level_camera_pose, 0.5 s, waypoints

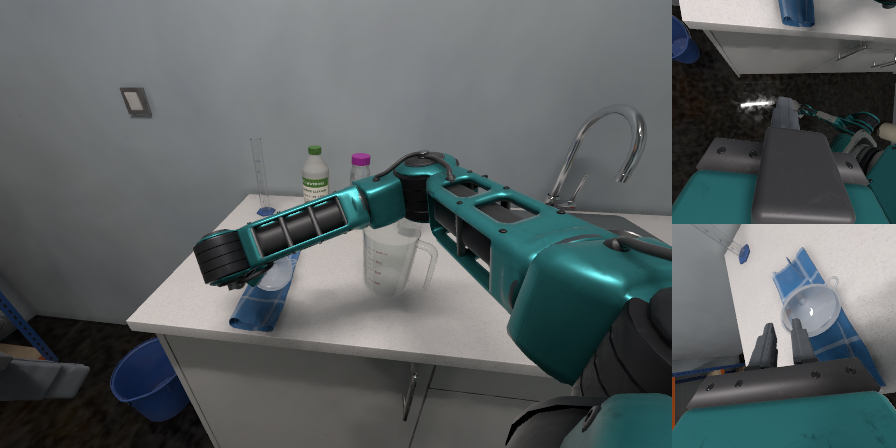R -173 347 446, -12 62 78, 81 52 -28, 23. L -279 280 158, 32 84 44, 92 -17 -35, 0. Camera 439, 0 51 86, 100 0 0
R457587361488562578581552472023 L430570290532584544592483465000

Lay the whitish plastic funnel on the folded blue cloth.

R457565355488562578581552471023
